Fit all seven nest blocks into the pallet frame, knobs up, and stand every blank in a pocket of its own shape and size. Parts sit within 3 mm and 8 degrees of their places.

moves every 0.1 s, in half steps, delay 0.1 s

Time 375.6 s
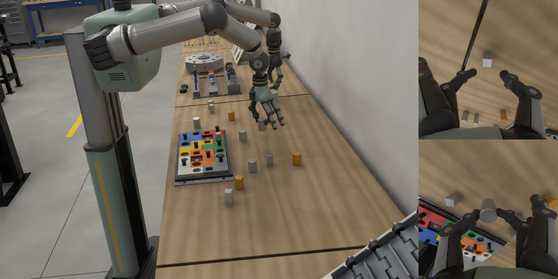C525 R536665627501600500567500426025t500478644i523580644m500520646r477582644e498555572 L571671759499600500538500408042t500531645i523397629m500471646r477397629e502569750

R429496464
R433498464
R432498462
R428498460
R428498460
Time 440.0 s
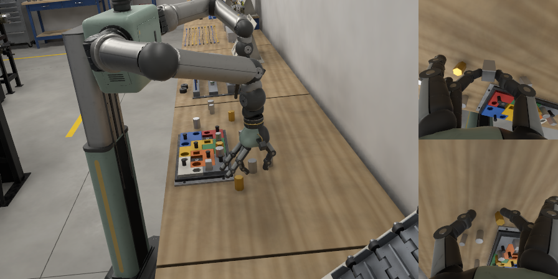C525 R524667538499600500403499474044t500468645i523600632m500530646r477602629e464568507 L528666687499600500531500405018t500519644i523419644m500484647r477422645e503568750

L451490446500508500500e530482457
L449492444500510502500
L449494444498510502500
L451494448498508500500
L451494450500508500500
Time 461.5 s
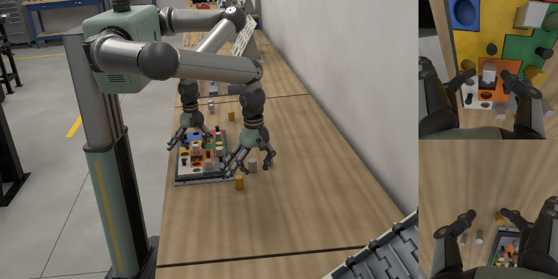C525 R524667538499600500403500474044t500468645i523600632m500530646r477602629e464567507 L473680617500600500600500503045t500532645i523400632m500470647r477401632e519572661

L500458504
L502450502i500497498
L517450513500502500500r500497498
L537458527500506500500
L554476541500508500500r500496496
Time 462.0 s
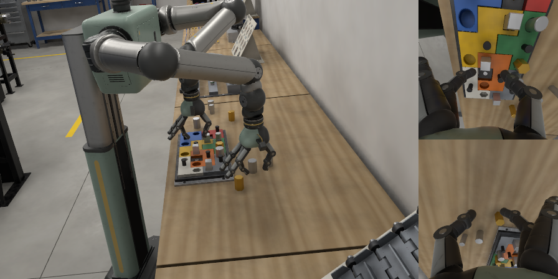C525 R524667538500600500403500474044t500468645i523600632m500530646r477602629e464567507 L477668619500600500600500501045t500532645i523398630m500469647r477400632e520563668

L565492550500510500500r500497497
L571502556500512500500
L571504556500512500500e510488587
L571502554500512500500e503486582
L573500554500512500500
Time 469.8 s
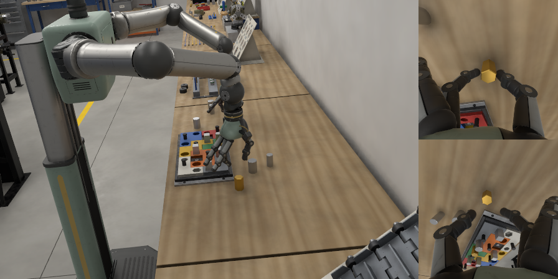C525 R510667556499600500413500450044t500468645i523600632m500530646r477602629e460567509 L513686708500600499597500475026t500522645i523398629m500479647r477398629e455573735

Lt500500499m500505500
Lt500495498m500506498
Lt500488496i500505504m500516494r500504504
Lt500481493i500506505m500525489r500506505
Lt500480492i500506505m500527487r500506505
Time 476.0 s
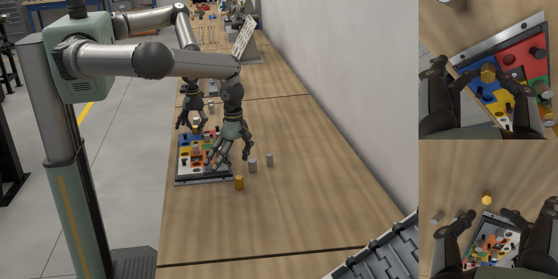C525 R510667555499600500413500450044t500468645i523600632m500530646r477602629e460567509 L472682663498600500588502452025t500522645i523422645m500479647r477418644e462572725

Lt500507500i500492496m500493500r500493496
Lt500509500i500486492m500491500r500489493
Lt500507500i500482489m500494500r500485490
Lt500504500i500487491m500498500r500487490
Lt500501500i500490492r500491493
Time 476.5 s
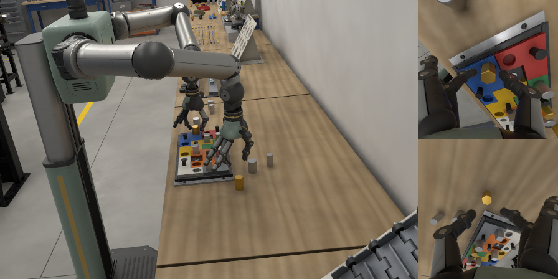C525 R510667555499600500413500450044t500468645i523600632m500530646r477602629e460567509 L472682663498600500588502452042t500530645i523405635m500471647r477403634e462572725

Li500494495
Li500495496r500496496
Lr500497497
L498494500r500497497
L498486500r500497498
L500472500
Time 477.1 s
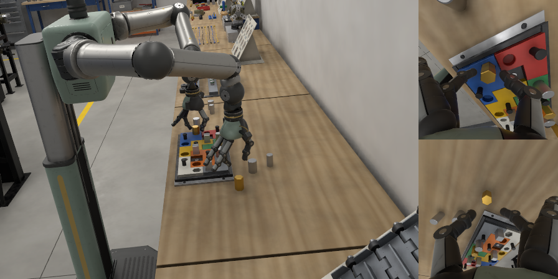C525 R510667555499600500413500450044t500468645i523600632m500530646r477602629e460567509 L472681663498600500588502452042t500530645i523397629m500471647r477401632e462572725

L501462506r500497497
L504458528500502500500
L511460551
L515476575500504500500e460478552
L518492589500506500500e455486556
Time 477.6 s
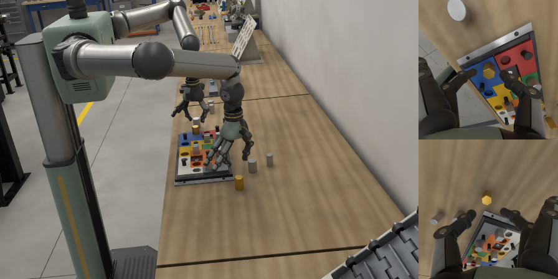C525 R510667555499600500413500450044t500468645i523600632m500530646r477602629e460567509 L474671670498600500587501451042t500530645i523397629m500471647r477397629e455565734

L522498590500506500500
L524496588500506498500
L524496588502506498500
L520498587502504500500
L516500587500504500500
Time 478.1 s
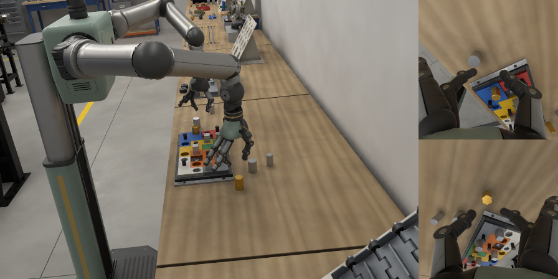C525 R510667556499600500413500450044t500468645i523600632m500530646r477602629e460567509 L481671695499600500584501446042t500530645i523397629m500471647r477397629e442565748

L516500587500506498500e459498532
L518498589500506498500
L518496585500506500500
L520496585502506500500
L519500581502506498500
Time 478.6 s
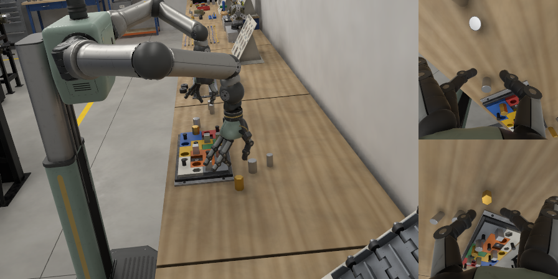C525 R510667556499600500413500450044t500468645i523600632m500530646r477602629e460568509 L486671719499600500581501442042t500530645i523397629m500471647r477397629e431565756

L516512573500504498500e485520511
L511528559500504500500
L505540536502504500500
L501540516
L498530504
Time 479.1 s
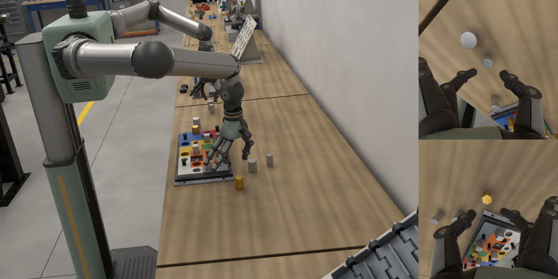C525 R510667556499600500413500450044t500468645i523600632m500530646r477602629e460567510 L489678734499600500579501438042t500530645i523397629m500471647r477397629e430570757

L498518500
L498506498
L498500498
hold
hold
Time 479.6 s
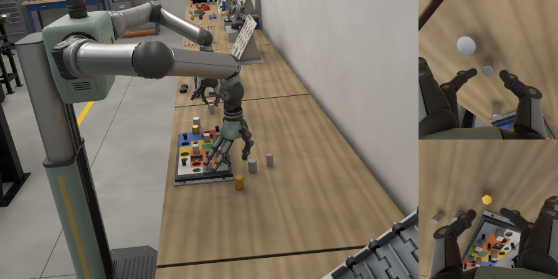C525 R510667556499600500413500450044t500468645i523600632m500530646r477602629e460567509 L489682735500600500579500439042t500530645i523397629m500471647r477397629e430571757

L498502500498500500500
L498506502
Re505502506 L498512502e502518500
L496514500e502522500
L496512498
L498506498
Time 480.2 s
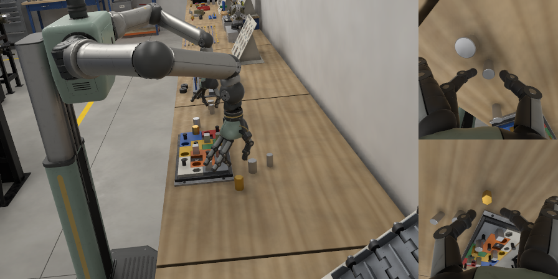C525 R510667556499600500413500450044t500468645i523600632m500530646r477602629e460568509 L489685735499600499579500439042t500530645i523397629m500471647r477397629e430574757

L498502498
L498500500
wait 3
Lt500497500m500503500
Lt500495500m500505500
Lm500505500
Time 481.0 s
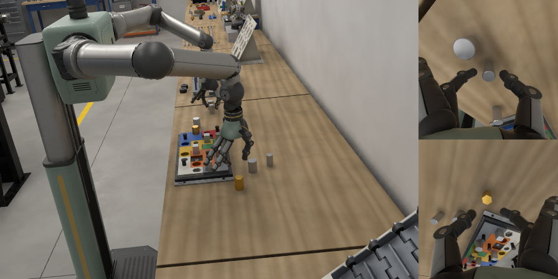C525 R510667556499600500413500450044t500468645i523600632m500530646r477602629e460567509 L489685735499600499579500439039t500529645i523397629m500473646r477397629e430574757

Lt500496500m500505500
Lt500496500m500505500
Lt500496500m500505500
Lt500496500m500505500
Lt500496500m500505500
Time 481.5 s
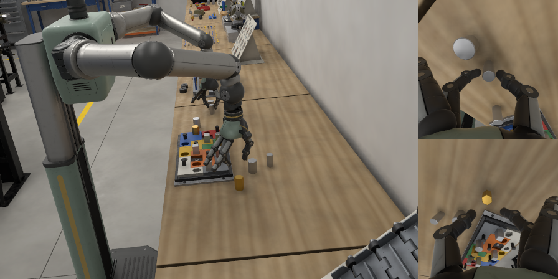C525 R510667556499600500413500450044t500468645i523600632m500530646r477602629e460567509 L489685735499600499579500439025t500523645i523397629m500480646r477397629e430574757

Lt500496500m500505500
Lt500500501m500501500
Lt500494498i500502501m500511496r500503502
Lt500486494i500505504m500521490r500506505
Lt500481492i500506505m500528486r500506505
Li500506505m500526487r500506505
Lt500482493i500506505m500527487r500506505
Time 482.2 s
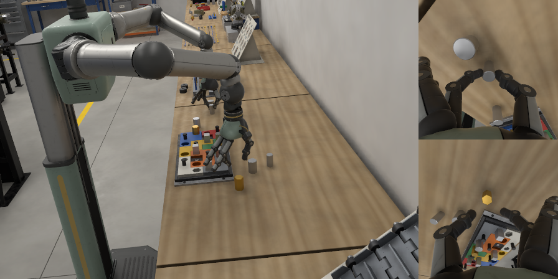C525 R510667556499600500413500450044t500468645i523600632m500530646r477602629e460567509 L489686735499600499579500439018t500520644i523402633m500485646r477403634e430574757

Li500507505r500507505
Li500507504r500507504
Li500507504r500507504
Li500507504r500507504
Li500507504r500507504
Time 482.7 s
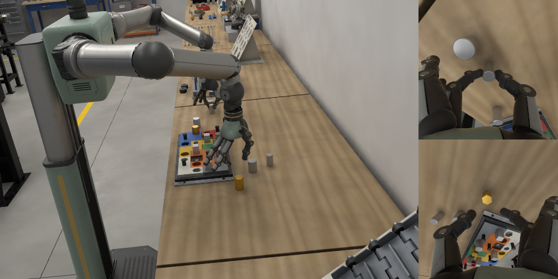C525 R510667556499600500413500450044t500468645i523600632m500530646r477602629e460567509 L489686735499600499579500439018t500520644i523413640m500484646r477413640e430574757

Li500507504r500507504
L500496498
Li500504502r500504502
hold
hold
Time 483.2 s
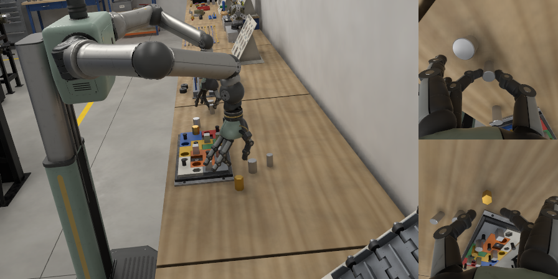C525 R510667556499600500413500450044t500468645i523600632m500530646r477602629e460567509 L490685735499600499579500439018t500520644i523421645m500484646r477422645e430574757

L498494498
L498490498
L498480498
L497474494
L497466490500502500500
L497460484500504500500
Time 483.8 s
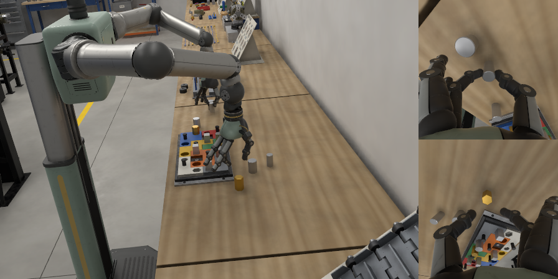C525 R510667556499600500413500450044t500468645i523600632m500530646r477602629e460567509 L489682734499600499579500438018t500520644i523422645m500484646r477422645e429573758

L497462468500506500500
L496468452500506500500
L493472438500508500500
L490476435500508500500
L490480433500508500500
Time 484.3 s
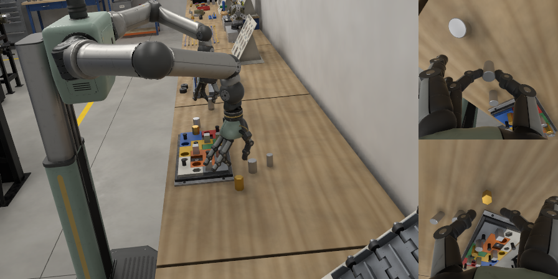C525 R510667556499600500413500450044t500468645i523600632m500530646r477602629e460567509 L489673723500600499575500434017t500520644i523422645m500484646r477422645e431570756

L492484432500510500500
L492482430500510500500e534486477
L488480433500508500500e534484475
L490478433500508500500
L492480432498510500500
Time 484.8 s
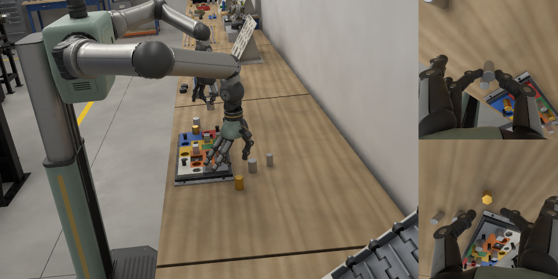C525 R510667556499600500413500450044t500468645i523600632m500530646r477602629e460567510 L487669705500600500569500428017t500520644i523422645m500484646r477422645e439567751

L492484434498510500500
L490488435500508500500
L490492433500508500500
L492494430500508500500
L494496432500508500500e542494454
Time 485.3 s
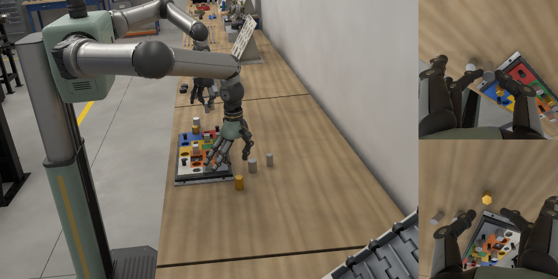C525 R510667556499600500413500450044t500468645i523600632m500530646r477602629e460567510 L485666686500600500563500422017t500520644i523422645m500484646r477422645e449566742

L494496436498510500500
L494498436498510500500
L492502434500508500500
L493508440500508500500
L496518450500508500500
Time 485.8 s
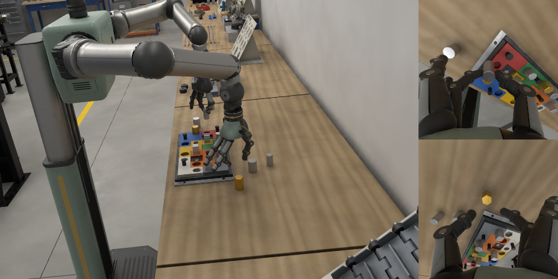C525 R510667556499600500413500450044t500468645i523600632m500530646r477602629e460567509 L484666669499600500556500417017t500520644i523422645m500485646r477422645e459566730

L495530468500506500500
L495538486500504500500
L496534498
L496526502
L496514500498500498500
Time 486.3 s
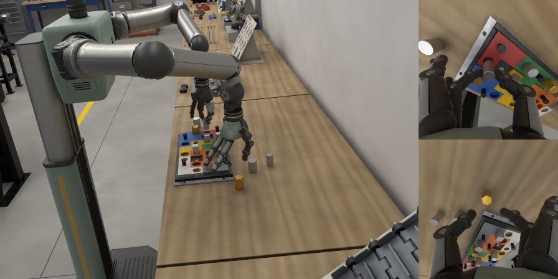C525 R510667555499600500413500450044t500468645i523600632m500530646r477602629e460567509 L483675663499600500553500415017t500520644i523422645m500485646r477422645e462572725

L496508498
hold
hold
hold
hold
hold
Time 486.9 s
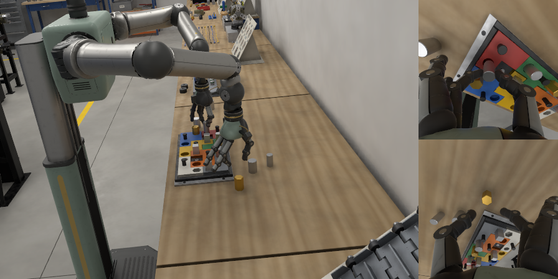C525 R510667555499600500413500450044t500468645i523600632m500530646r477602629e460567509 L483677662500600499553499415017t500520644i523422645m500485646r477422645e462573725

L496498504
hold
hold
L498498500
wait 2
L498500500
L498502500
L498504502
